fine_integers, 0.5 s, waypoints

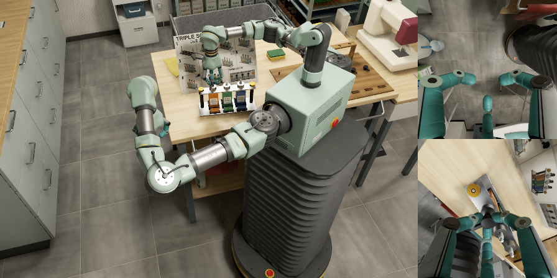R 552 -38 172, -2 1 -100, -12 -99 -1, 19, tips 0 -17 147, 16 8 145, -15 8 146. L 322 460 314, 0 0 -100, 0 -100 0, 44, tips 0 30 132, 26 -15 133, -26 -15 133. Base. Camera -440 865 1231, 51 -44 -74, -69 -72 -4
55209,-3800,17228,-31259,1926,321,1888,0,-1737,14672,1621,840,14537,-1466,799,14577,32164,45982,31397,31387,-60,-5,4398,0,2998,13229,2611,-1467,13260,-2625,-1461,13284,0,0,0

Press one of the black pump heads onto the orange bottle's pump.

55147,-3815,17400,-31267,1916,273,2362,0,-2104,14719,1872,1009,14610,-1684,986,14644,32060,45996,31431,31389,-57,10,4369,0,2950,13234,2616,-1475,13252,-2634,-1459,13276,1,2,-1
